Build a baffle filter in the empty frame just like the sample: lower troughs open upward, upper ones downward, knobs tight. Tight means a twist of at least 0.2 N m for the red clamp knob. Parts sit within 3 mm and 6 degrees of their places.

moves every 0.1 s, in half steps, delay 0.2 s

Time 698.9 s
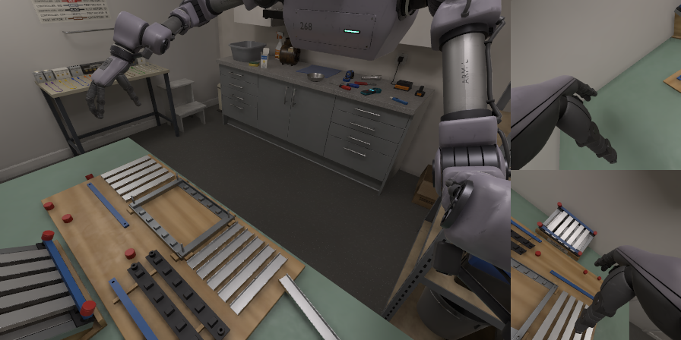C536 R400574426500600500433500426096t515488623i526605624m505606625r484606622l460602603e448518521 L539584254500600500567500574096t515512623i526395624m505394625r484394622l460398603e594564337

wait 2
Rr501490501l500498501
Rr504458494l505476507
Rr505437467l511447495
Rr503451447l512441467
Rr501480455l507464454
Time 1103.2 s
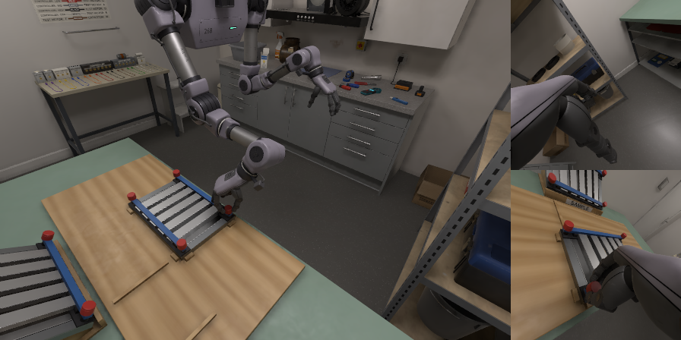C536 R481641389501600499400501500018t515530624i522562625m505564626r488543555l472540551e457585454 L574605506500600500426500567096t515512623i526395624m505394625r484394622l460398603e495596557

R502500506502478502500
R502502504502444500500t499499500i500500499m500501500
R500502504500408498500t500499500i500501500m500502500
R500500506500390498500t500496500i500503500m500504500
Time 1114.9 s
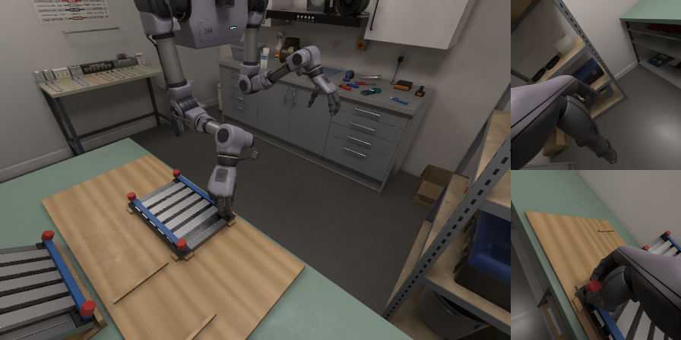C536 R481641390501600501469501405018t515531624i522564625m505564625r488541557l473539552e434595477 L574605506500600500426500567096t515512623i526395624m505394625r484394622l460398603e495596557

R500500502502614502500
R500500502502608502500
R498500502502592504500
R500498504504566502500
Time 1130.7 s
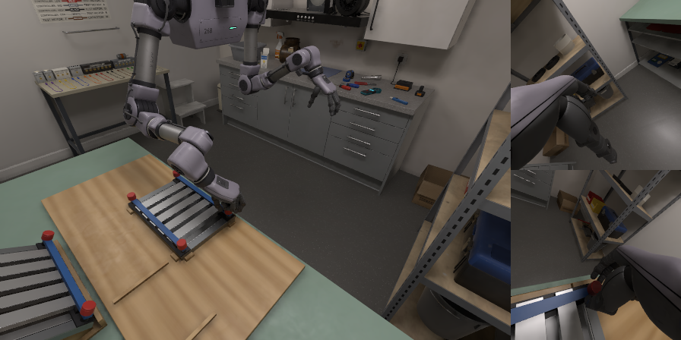C536 R480642391499600499596501526032t515524624i523570625m505570625r489540566l473538559e407587444 L574605506500600500426500567096t515512623i526395624m505394625r484394622l460398603e495596557

R502496496502388500500
R502498498502390500500
R502496500502416502500
R502496502502448502500
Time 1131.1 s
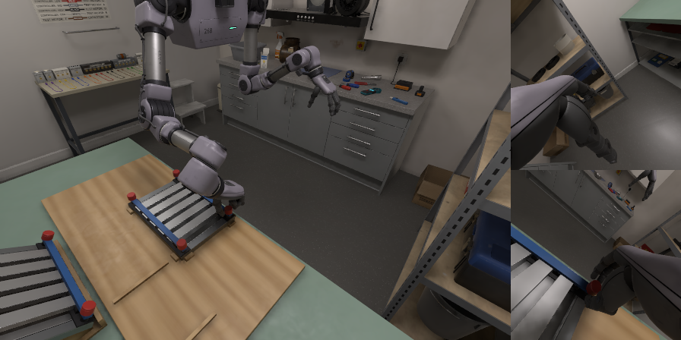C536 R480642390501600499555500584032t515524624i523570625m505570625r489540566l473538559e423584435 L574605506500600500425500567096t515512623i526395624m505394625r484394622l460398603e495596557

R500498502502476502500
R500500500502492502500
hold
hold
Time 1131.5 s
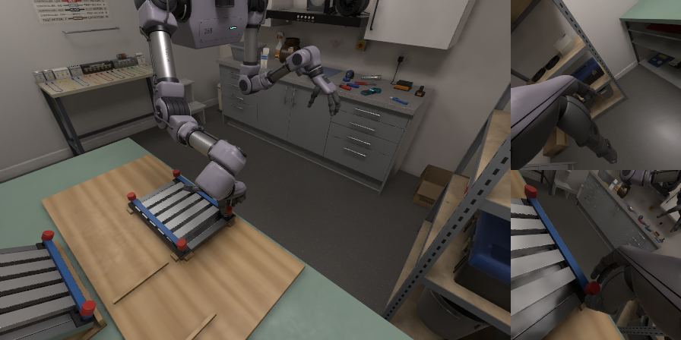C536 R481641390501600501524499597032t515524624i523570625m505570625r489540566l473538559e437581432 L574605506500600500426500567096t515512623i526395624m505394625r484394622l460398603e495596557

R502500500500506500500i500498500m500498500
R502500498498518500500t500504500i500495500m500495500
R500500498498554500500m500495500
R498500500500592500500i500495500m500495500
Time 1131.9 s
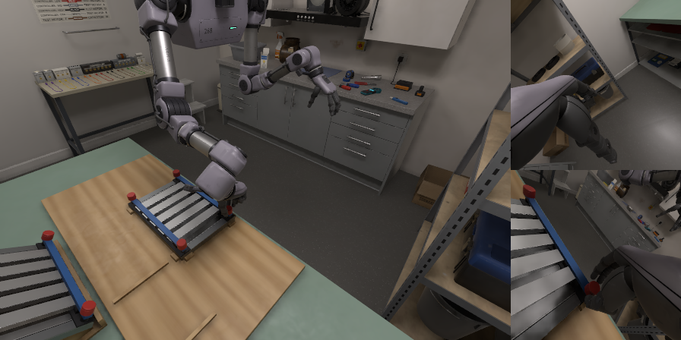C536 R481641390500600501527499596030t515524624i522569625m505569625r489540566l473538559e437581432 L574605506500600500426500567096t515512623i526395624m505394625r484394622l460398603e495596557

R496500500502608500500t500498500i500495500m500495500
R498500502500610498500i500497500m500495500
R500500500500614498500t501505499i500497499m500497499
R498500500500614498500t502518496i499492497m500493496r500500498l500500498
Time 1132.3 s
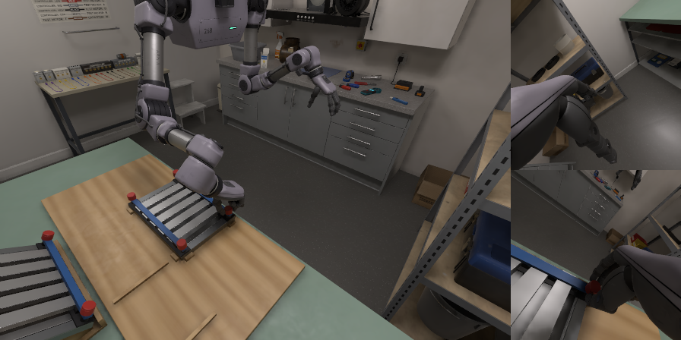C536 R481642390499600500586501550023t515525624i522563626m505563626r489540566l473538559e414585438 L574605506500600500426500567096t515512623i526395624m505394625r484394622l460398603e496596557

R498500500498614498500t503528491i499487495m500488493r500500497
R498500500498610498500t503527490i499485495m500485493r500500497l500500497
R498498502498612498500t503527489i499484494m500484493r500500497
R498498502498614500500r500500497l500500498
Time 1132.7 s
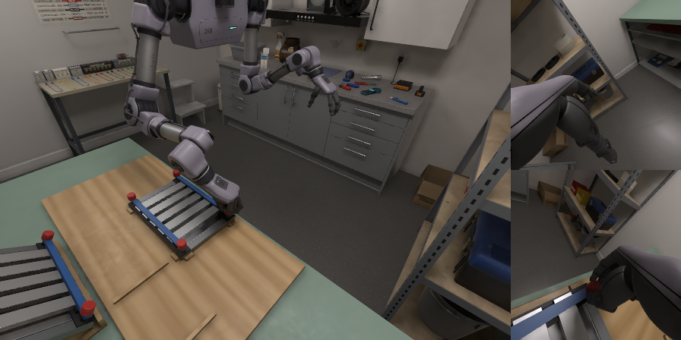C536 R481642390499600501598501479017t515530623i522563625m505563625r489540563l473538557e404589450 L574605506500600500426500567096t515512623i526395624m505394625r484394622l460398603e496596557

R500498502498612502500t503526490i499483494r500500497l500500498
R500500502498614502500r500501497l500500498
R498500502498612502500
R498498504500604502500r500501498l500501498
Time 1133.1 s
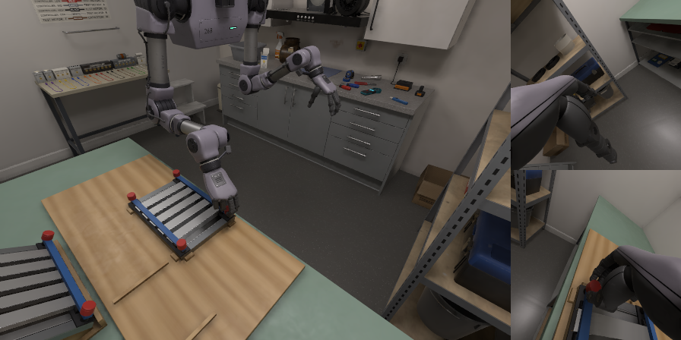C536 R481642390501600501540501408017t515531623i522563625m505563625r489540559l473538554e418595474 L574605506500600500426500567096t515512623i526395624m505394625r484394622l460398603e495596557

R498498504498572504500
R498498504498534504500
R498498504500512502500r500501499l500501499
hold
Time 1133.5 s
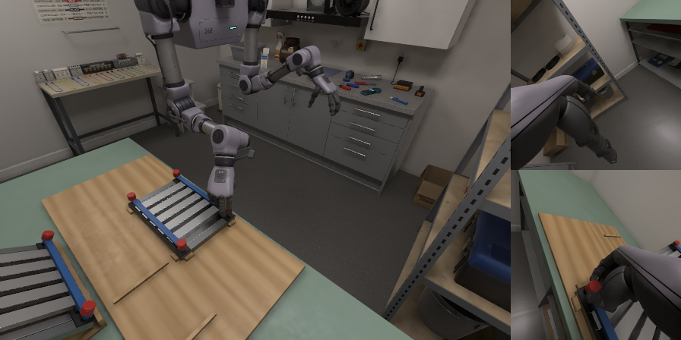C536 R481641390501600500490500401017t515531623i522564625m505563625r488541557l473539553e430596478 L574605506500600500426500567096t515512623i526395624m505394625r484394622l460398603e495596557

hold
R498500504502528502500
R498500504502556502500
R498500504500574502500
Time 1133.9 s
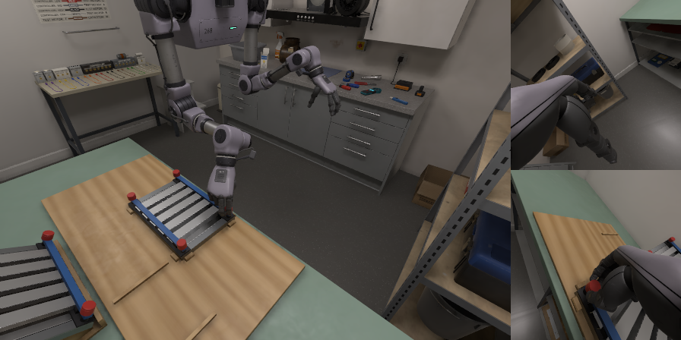C536 R481642390501600500478500402017t516531623i522564625m505563625r488542556l472539552e434595477 L574605506500600500426500567096t515512623i526395624m505394625r484394622l460398603e495596557

R498500504500588500500
R500500504502594500500
R500498504502590502500
R500498504502560504500
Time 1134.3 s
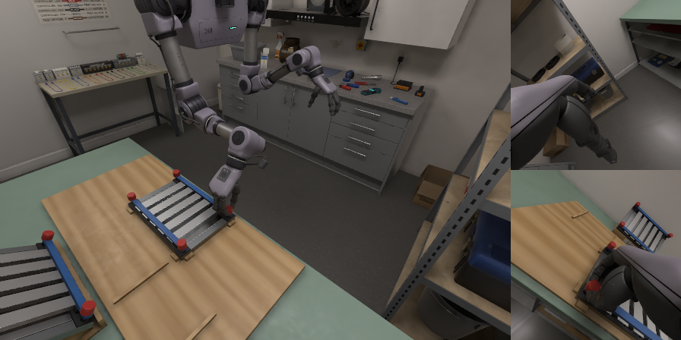C536 R481642390502600500432501426017t516531623i522563625m505563625r488542556l472539552e443594473 L574605506500600500426500567096t515512623i526395624m505394625r484394622l460398603e495596557

R500498506502530502500
hold
hold
Rt501526490m500485493r500501499l500501499
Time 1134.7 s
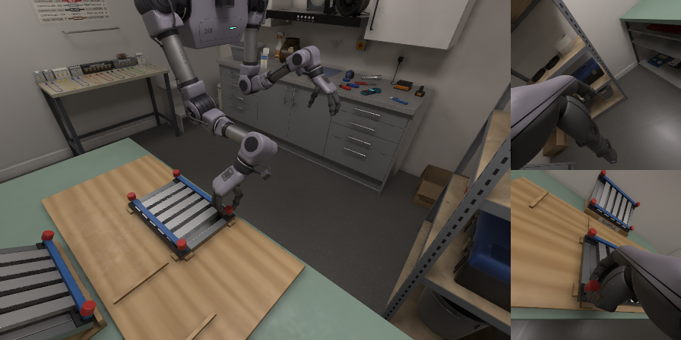C536 R481641390501600499410500457017t516531624i522564625m505562625r488542556l472539552e452590464 L574605506500600500426500567096t515512623i526395624m505394625r484394622l460398603e495596557

hold
R500500504502504500500
R500500504502528500500
R500498506502552500500
R500498506502556502500
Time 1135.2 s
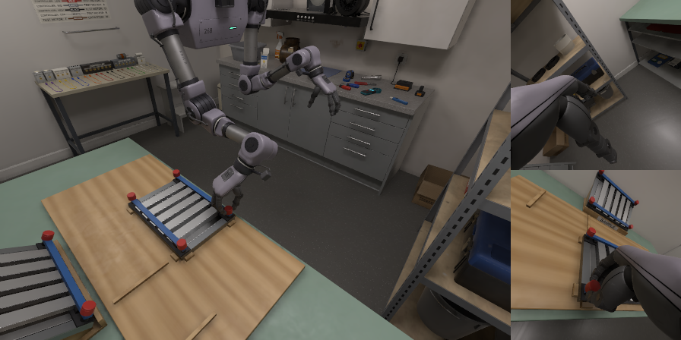C536 R481642390501600500408501461017t516531624i522563625m505562625r488543555l472540551e452590464 L574605506500600500426500567096t515512623i526395624m505394625r484394622l460398603e495596557

R500500506502550502500
R500498506502532500500
hold
hold
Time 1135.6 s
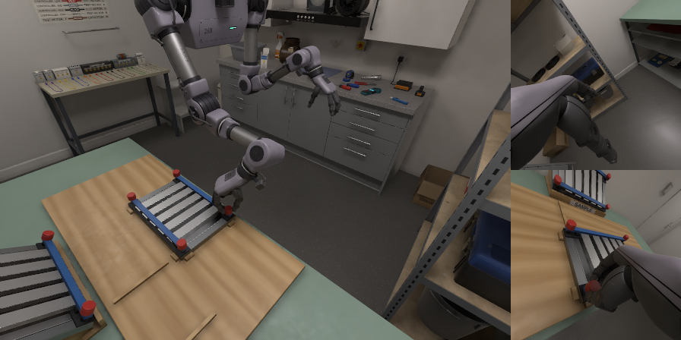C536 R481641390500600500400500499017t516531624i522563625m505562625r488543555l472540551e457586455 L574605506500600500426500567096t515512623i526395624m505394625r484394622l460398603e495596557

Rt500527489
Rt500520493i499487496m500489496
R502500504502498502500t500507498i500495499m500496499
R502500502502496502500t501500500i500501500m500500499
R502500502500494500500t500499500m500500499
R500500502500490498500m500500499
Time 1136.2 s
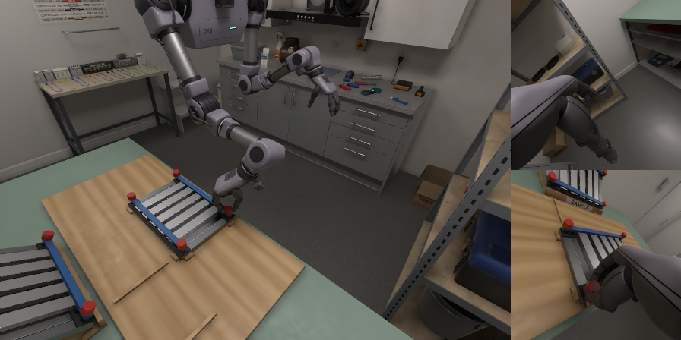C536 R481641390500600500400500499018t516530624i522564626m505562626r488543555l472540551e458585454 L574605506500600500426500567096t515512623i526395624m505394625r484394622l460398603e495596557

R500500502500484500500t499499500i500500499m500501500
R502500502500474500500t500497500i500502500m500503500
R502500502500442500500t499494500i501506500m500507500r500499503l500499502
R500500500500408500500t499496500r500497506l501498505
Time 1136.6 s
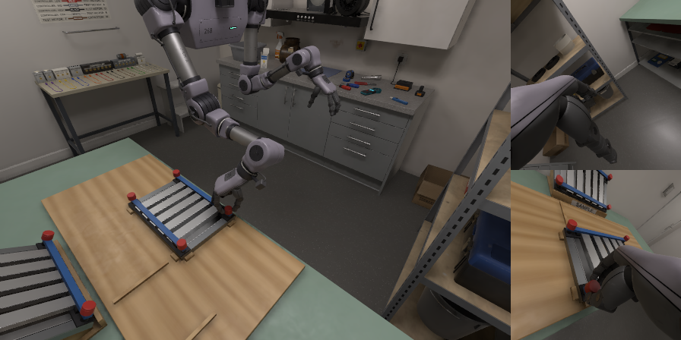C536 R481641390500600500401500489022t516528624i522566625m505565625r488543555l472540551e456587457 L574605506500600500426500567096t515512623i526395624m505394625r484394622l460398603e495596557

R498500504500390500500i500503500r500497507l501497506
R498500502498388500500i500500499m500501500r500499506l500499505
R500500502498390500500i500499500m500499500r500500504l500500503
R500500502498390498500m500499500r500500503l500500502
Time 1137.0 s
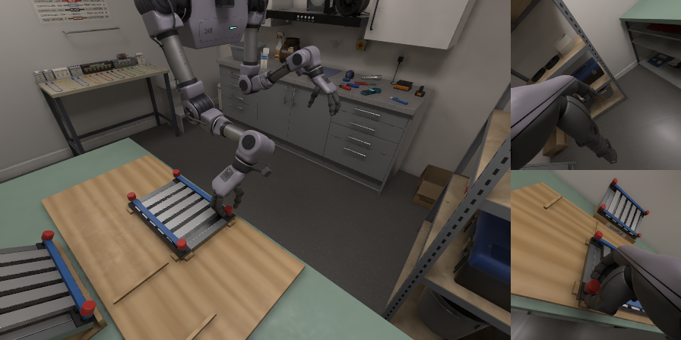C536 R481641390500600501423501436032t515524624i523571625m505571625r489540561l473538555e448592468 L574605506500600500426500567096t515512623i526395624m505394625r484394622l460398603e496596557

R498500500500388498500
R496500500498386498500l500500501
R498498500498388498500
R498498500500388498500
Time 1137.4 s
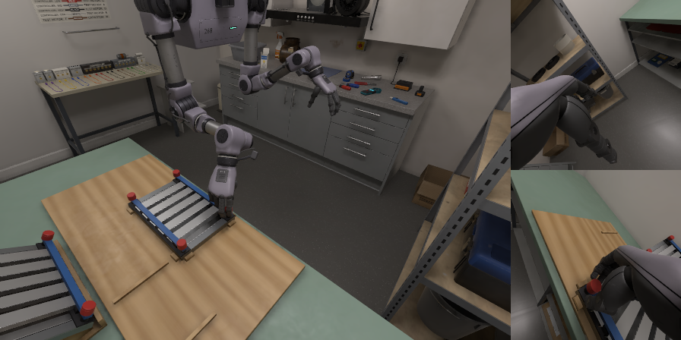C536 R481642391499600501495501400032t515523624i523570625m505570625r489540566l473538559e431596478 L574605507500600500426500567096t515512623i526395624m505394625r484394622l460398603e496596557

R498498498500386498500
R498498498502390498500
R500498500502388498500
R500498498502386498500
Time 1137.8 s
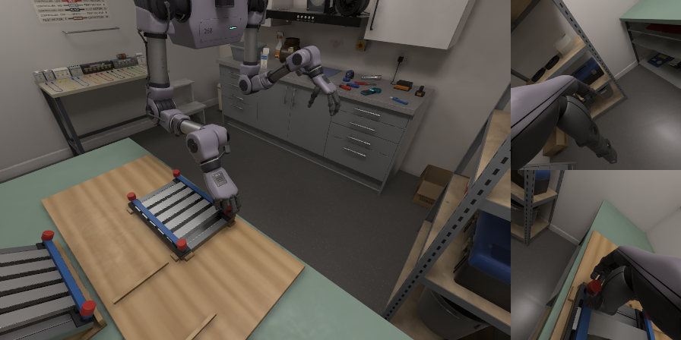C536 R481642391499600500571501430032t515523624i523570625m505570625r489540566l473538559e411594469 L574605506500600500426500567096t515512623i526395624m505394625r484394622l460398603e496596557

R498498498504390498500
R498498498504388498500
R500498496502388498500
R500498496502390498500
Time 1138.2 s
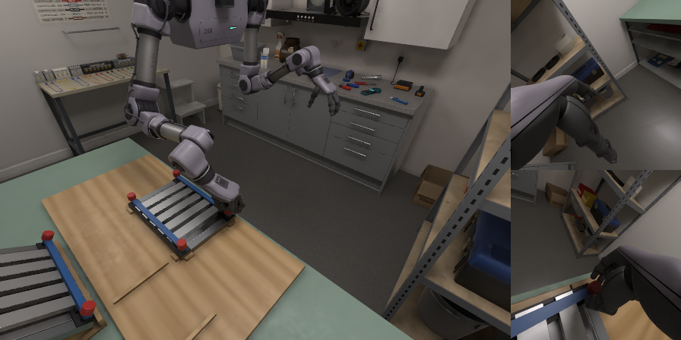C536 R480642391499600499599501516032t515523624i523570625m505570625r489540566l473538559e407587444 L574605506500600500426500567096t515512623i526395624m505394625r484394622l460398603e495596557

R502496498504410500500
R502496500504430500500
R500498500502462502500
R498498500502488502500
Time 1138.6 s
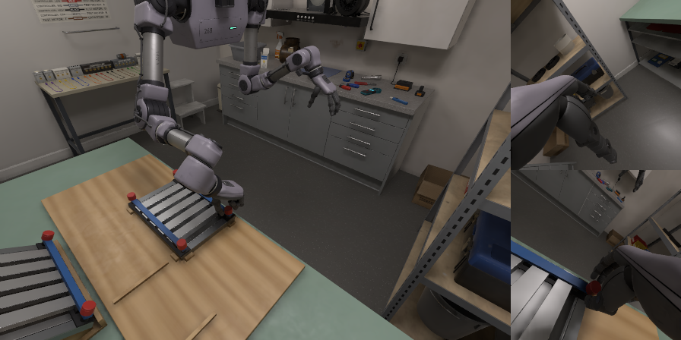C536 R481642390501600500563500578032t515523624i523570625m505570625r489540566l473538559e425584434 L574605506500600500426500567096t515512623i526395624m505394625r484394622l460398603e495596557

hold
R500500500
hold
hold
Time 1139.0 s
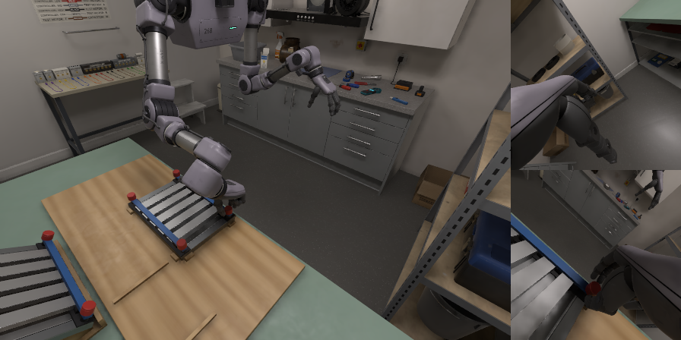C536 R480641390501600501554499584032t515523624i523570625m505570625r489540566l473538559e427583433 L574605506500600500426500567096t515512623i526395624m505394625r484394622l460398603e495596557

hold
R500502500
hold
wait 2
R502500500500506500500t500502500i500496500m500496500
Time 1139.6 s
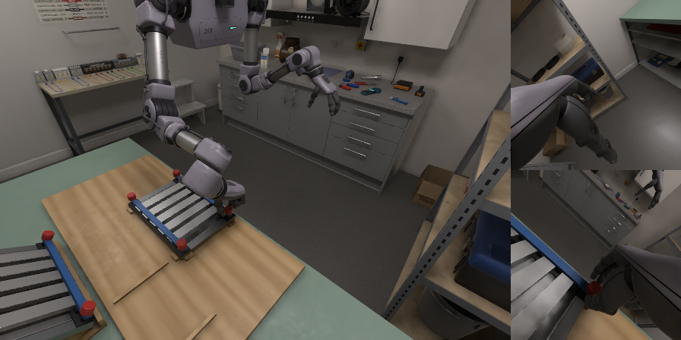C536 R480642390500600501554499584032t515523624i523570625m505570625r489540566l473538559e427583433 L574605506500600500426500567096t515512623i526395624m505394625r484394622l460398603e495596557

R502500498500518500500t500504500i500495500m500495500
R500500498498554500500i499495500m500495500
R498500498498592502500t500503500i499494500m500495500
R496500504500608500500t500503500i499494500m500495500
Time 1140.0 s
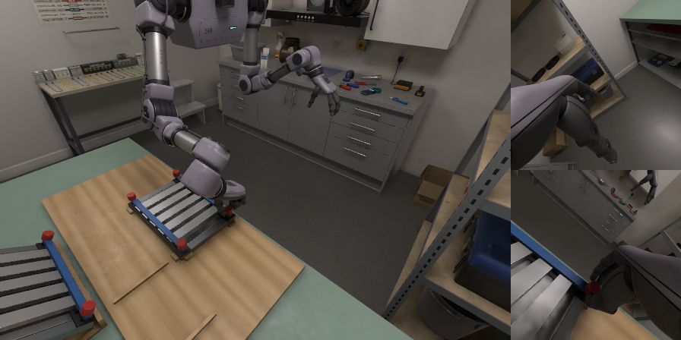C536 R481642390500600500564500577025t515526624i522566625m505566625r489540566l473538559e425583434 L574605506500600500426500567096t515512623i526395624m505394625r484394622l460398603e496596557

R498500502500606498500t500503501i500499500m500499500
R498500500500592498500t501500500i500497499m500498499
R498500500500568498500t502512497i499492498m500493497r500500499l500500499
R500500500498538498500t503522492i499486495m500487494r500500497l500500497
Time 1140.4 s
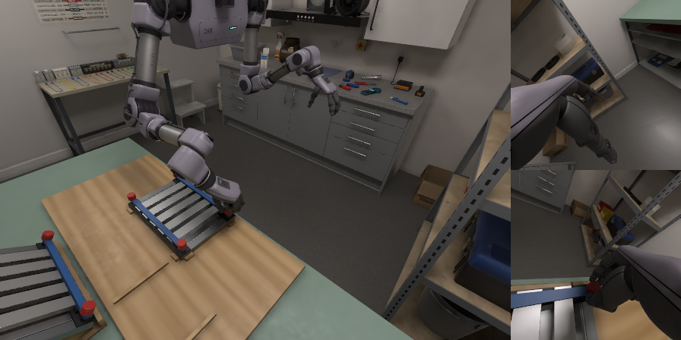C536 R481642390499600501600501505021t515528625i522564626m505564626r489540566l473538559e405587447 L574605507500600500426500567096t515512623i526395624m505394625r484394622l460398603e496596557

Rt503529488i499483493m500483492
Ri499484494r500500497l500500498
Rt502525490i499486495m500486493r500500497l500500498
Rt503527489i499485495m500484493l500500498
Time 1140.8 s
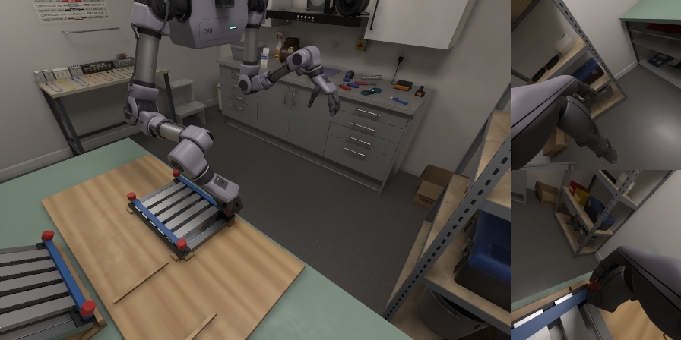C536 R481642390501600501599500488017t515530624i522561625m505563625r489540563l473538556e403589451 L574605507500600500426500567096t515512623i526395624m505394625r484394622l460398603e496596557

R498498498500512500500r500500497l500500498
R498498498500538500500l500501498
R498500500500562502500t502525491i499486495m500485494r500501497l500501498
R498500500500580502500t502522492i499487495m500486494l500501498
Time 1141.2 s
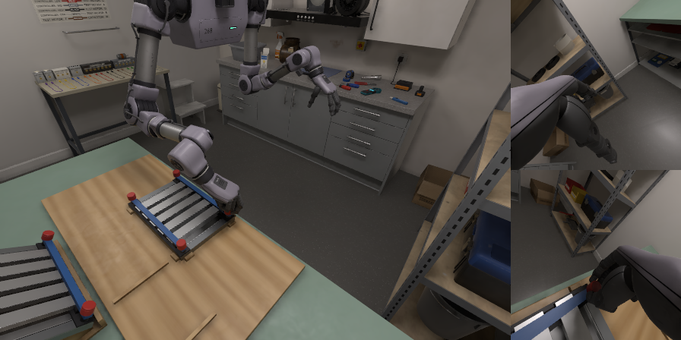C536 R481642390501600501597499476017t515530624i522561626m505563625r489540559l473538554e403590454 L574605506500600500426500567096t515512623i526395624m505394625r484394622l460398603e495596557

R498500500500588502500r500501498l500501498
R496500502500594502500t503526490i499485494m500484492r500501499
R496500502498580502500t503527489m500483492r500501499l500501499
R496500502498548502500i499484494r500501499
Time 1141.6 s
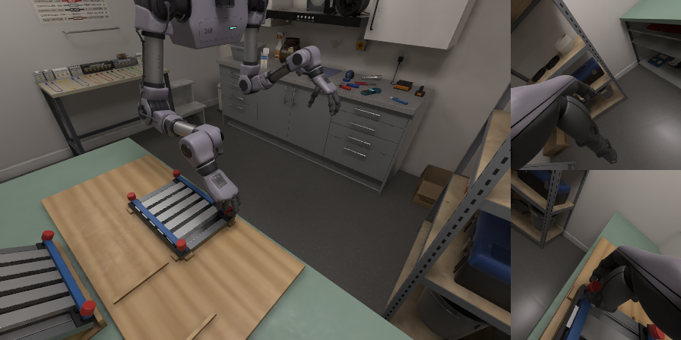C536 R481642390501600501563500422017t515531624i522561625m505564626r488542557l472540551e412594470 L574605506500600500425500567096t515512623i526395624m505394625r484394622l460398603e495596557

R496500502500522502500
hold
hold
hold
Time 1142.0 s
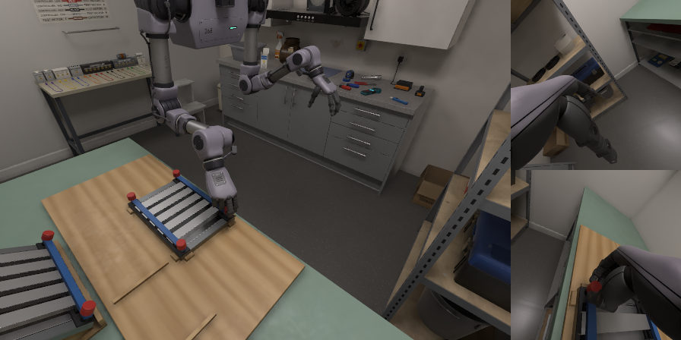C536 R481642390501600500544500410017t514531623i522561625m505564626r488543556l472540551e417595474 L574605506500600500426500567096t515512623i526395624m505394625r484394622l460398603e495596557

R492498502500508502500
R490498500500518502500
R490500500502530502500
R492500500502544502500
R492500502502566504500
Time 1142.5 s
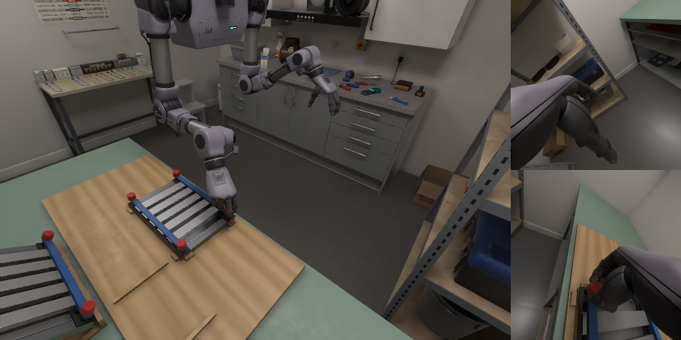C536 R481642390502600500536499407017t515531623i522562625m505564626r488543556l472540551e420596476 L575605506500600500426500567096t515512623i526395624m505394625r484394622l460398603e496596557

R492500502502582504500
R492500502500580504500
R494500504500564502500
R492500504502538502500
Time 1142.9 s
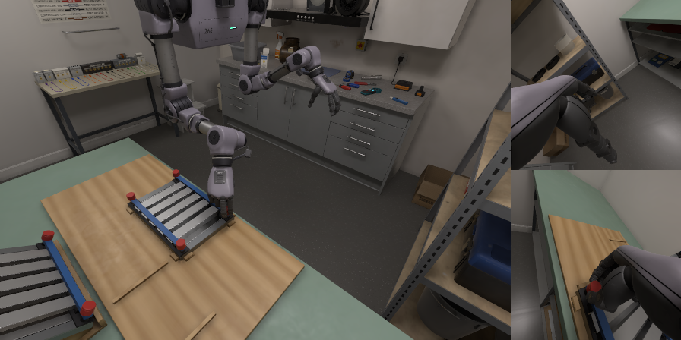C536 R481642390501600500494501400017t515531623i522561625m505564626r488543556l472540551e430596477 L574605506500600500426500567096t515512623i526395624m505394625r484394622l460398603e495596557

hold
R492500506
hold
hold
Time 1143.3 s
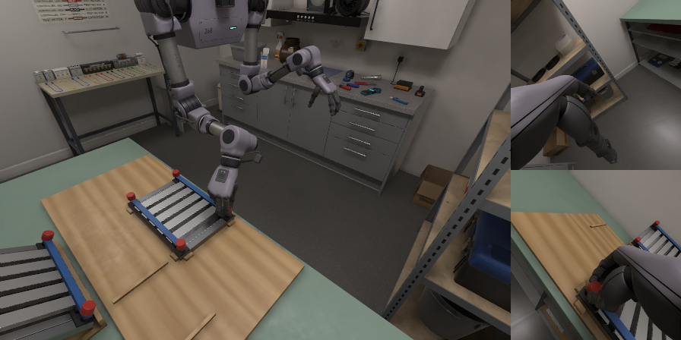C536 R481642389501600500464500407017t514531623i522561625m505564626r488543556l472540551e437595476 L574605506500600500426500567096t515512623i526395624m505394625r484394622l460398603e495596557

R490500506502508502500t505526489i499485494
R488500506502518502500
R490500506502532502500
R492500504502542502500
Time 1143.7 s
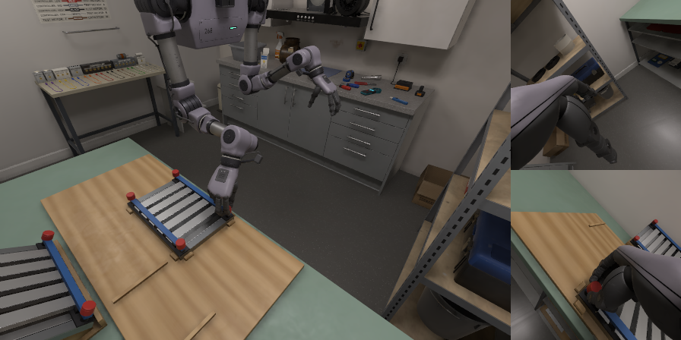C536 R481642390501600500461500408017t514531623i522561625m505564626r488543556l472540551e437595476 L574605506500600500426500567096t515512623i526395624m505394625r484394622l460398603e495596557

R494500504502548502500
R494498506502546502500
R494498506502530502500t507527489i499487495
hold
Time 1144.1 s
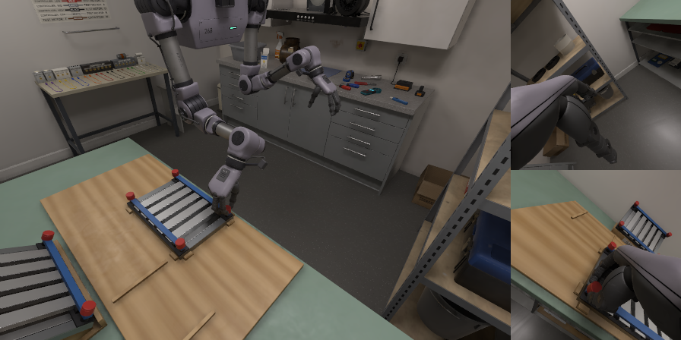C536 R481642390501600499435500424017t513530623i522560625m505564626r488543556l472540551e443594473 L574605506500600500426500567096t515512623i526395624m505394625r484394622l460398603e495596557

hold
hold
R498502502500500500500
hold
hold
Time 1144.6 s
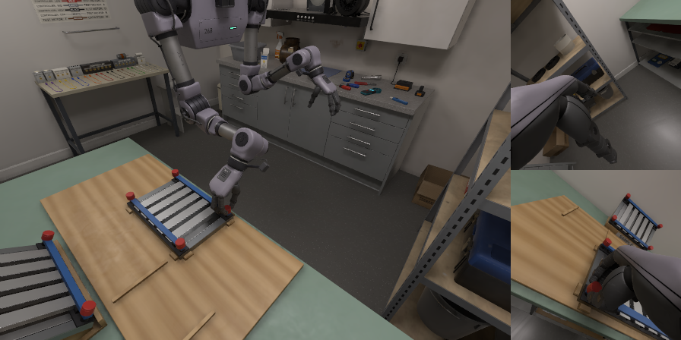C536 R481642390501600499429500429017t513530623i522560625m505564626r488543556l472540551e445593471 L574605506500600500426500567096t515512623i526395624m505394625r484394622l460398603e495596557

hold
R500500500500500500500
hold
hold
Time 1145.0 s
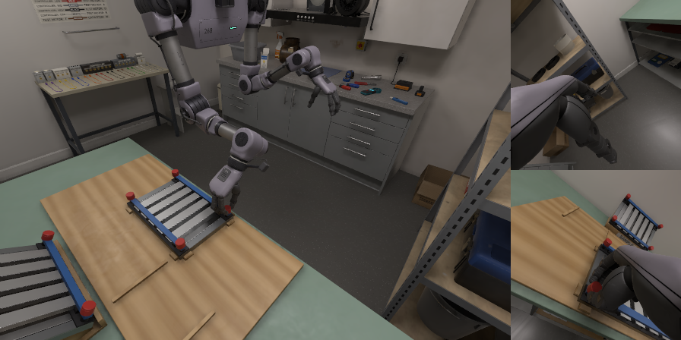C536 R481642389501600498430500429016t513530623i522560625m505564626r488543556l472540551e445593471 L574605506500600500426500567096t515512623i526395624m505394625r484394622l460398603e495596557

Rt508528489i499488496m500482491
R498500502t506520493i499492497m500487494
R496500506502500502500t501506499i500498500m500496499
R494500508504500502500t499500500i500501500m500501500
R494500508504498502500t499500500
R494500508502492502500t500499499i500500499m500500499
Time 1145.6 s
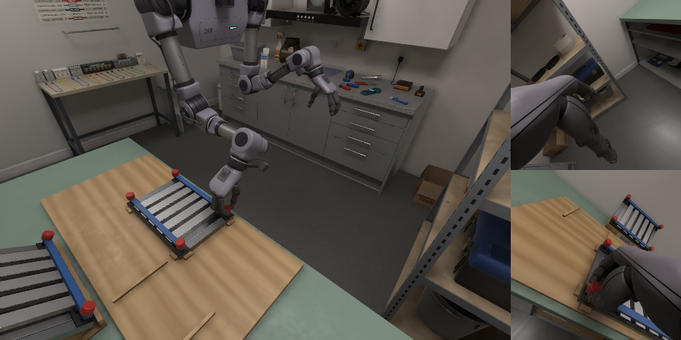C536 R481642390501600499430500428018t514529624i522561625m505565626r488543556l472540551e445593471 L574605506500600500426500567096t515512623i526395624m505394625r484394622l460398603e495596557

R496500506502484500500i500499499m500501500
R498502504502470500500t499497499i500501499m500503500
R498502504500438500500t500494500i500505499m500505500r500499503l500499503
R498502504500412500500t501495501i501506500r500499505l501498505
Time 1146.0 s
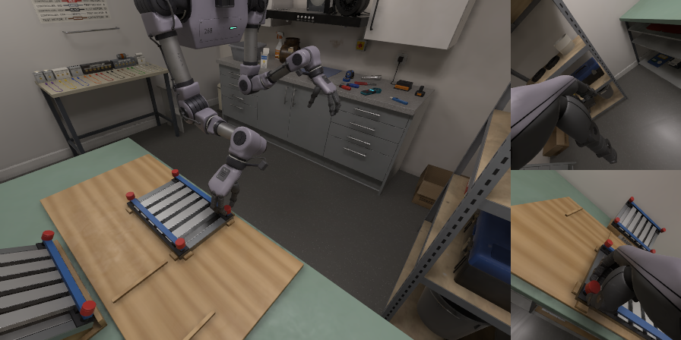C536 R480641390500600500437501422023t514528623i522565625m505566626r488543556l472540551e442594473 L574605506500600500426500567096t515512623i526395624m505394625r484394622l460398603e496596557

R498500502500424500500t501498501i501505500m500502500r500499505l501498506
R500498500498452500500i500502501r500499506
R502498500498478498500r500499505l500500503
R500500500500492498500i500499500r500499504l500500502
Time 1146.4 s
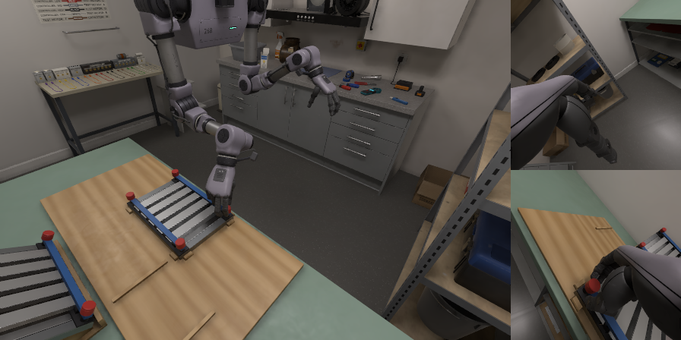C536 R480642391500600501484501401033t514523624i523571625m505570626r488541561l473538557e431596478 L574605506500600500426500567096t515512623i526395624m505394625r484394622l460398603e496596557

hold
R500500498
R500500500500502500500t501501500i500498500m500497500
R498500500500506500500t501504500i500496500m500494500
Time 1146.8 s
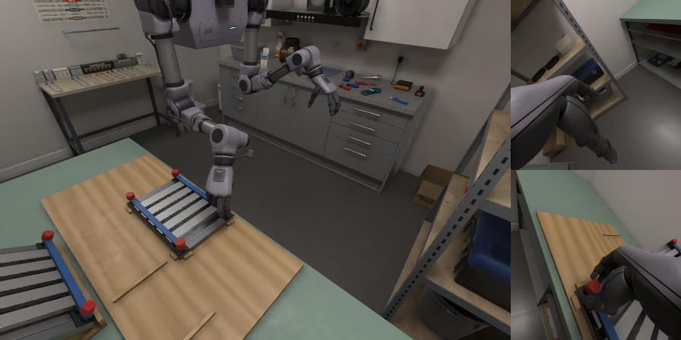C536 R480641391500600500490500400032t514523624i523570625m505570626r489540566l473538559e430596478 L574605506500600500426500567096t515512623i526395624m505394625r484394622l460398603e495596557

R500500498500520500500i500496500
R500500498500558500500t500504500i500495500m500494499
R502500500500588500500t500503500i500495500m500494499
R504500500500578502500t500503500i500501500m500495500
